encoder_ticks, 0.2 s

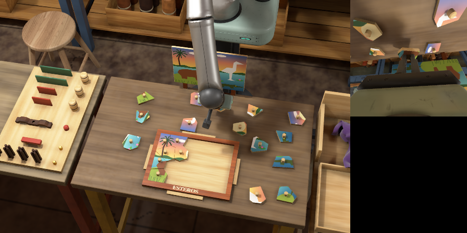R joints 7 47 18 99 -7 68 16, 452 66 69, -54 2 -84, -4 -100 0, 11. Torso joints 588. Base. Camera 1502 222 1480, -55 -17 -81, -22 97 -5
2125,2583,2254,3176,1967,2825,2235,11,588,0,0,2048

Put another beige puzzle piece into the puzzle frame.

2110,2605,2254,3127,1909,2864,2171,9,588,0,0,2048
